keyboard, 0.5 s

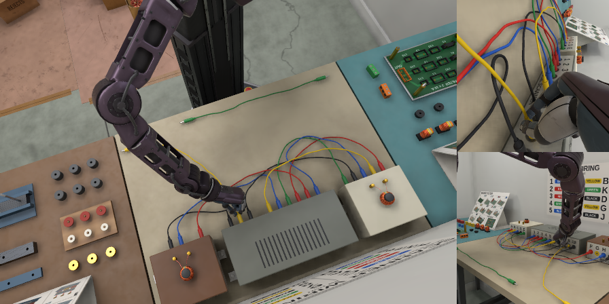R -18 925 166, 21 79 -58, 94 0 34, 0, tips 13 31 103, 14 46 105, 5 37 53, -8 35 48, -18 34 44. Base. Camera 965, -5 93 36, 100 5 0

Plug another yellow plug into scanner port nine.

> a1 w1 thumb -1 -9 3 index -2 10 3 middle 0 0 4 ring 0 -1 3 little 0 0 2
